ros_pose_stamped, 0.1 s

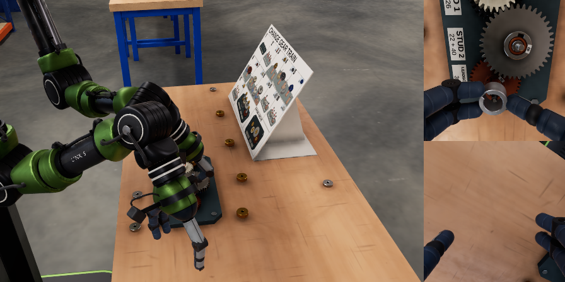R 453 -398 130, 0 0 -100, -59 81 -1, 92, tips 0 -55 146, 12 54 147, -12 54 147. L 470 -158 72, -3 4 -100, 100 -8 -3, 20, tips 0 19 129, 12 -18 130, -12 -18 130. Base. Camera 469 -949 698, 7 84 -53, 99 -10 -2
right_pose: {position: {x: 0.4530, y: -0.3983, z: 0.1297}, orientation: {x: -0.312, y: 0.950, z: -0.003, w: 0.001}}
right_gripper: {position: 0.0920}
right_thumb: {thumb_x: 0.0000, thumb_y: -0.0551, thumb_z: 0.1458}
right_index: {index_x: 0.0115, index_y: 0.0538, index_z: 0.1466}
right_middle: {middle_x: -0.0115, middle_y: 0.0541, middle_z: 0.1468}
left_pose: {position: {x: 0.4704, y: -0.1575, z: 0.0720}, orientation: {x: -0.735, y: -0.678, z: -0.003, w: 0.025}}
left_gripper: {position: 0.0202}
left_thumb: {thumb_x: 0.0000, thumb_y: 0.0194, thumb_z: 0.1293}
left_index: {index_x: 0.0115, index_y: -0.0178, index_z: 0.1303}
left_middle: {middle_x: -0.0115, middle_y: -0.0181, middle_z: 0.1299}
base: {forward: 0.0000, left: 0.0000, turn_left: 0.000}

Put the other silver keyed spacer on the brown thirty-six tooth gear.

right_gripper: {position: 0.0919}
right_index: {index_x: 0.0115, index_y: 0.0547, index_z: 0.1466}
right_middle: {middle_x: -0.0115, middle_y: 0.0538, middle_z: 0.1469}
left_pose: {position: {x: 0.4706, y: -0.1580, z: 0.0694}, orientation: {x: -0.735, y: -0.678, z: -0.003, w: 0.024}}
left_gripper: {position: 0.0054}
left_thumb: {thumb_x: 0.0000, thumb_y: 0.0128, thumb_z: 0.1264}
left_index: {index_x: 0.0115, index_y: -0.0105, index_z: 0.1265}
left_middle: {middle_x: -0.0115, middle_y: -0.0123, middle_z: 0.1271}
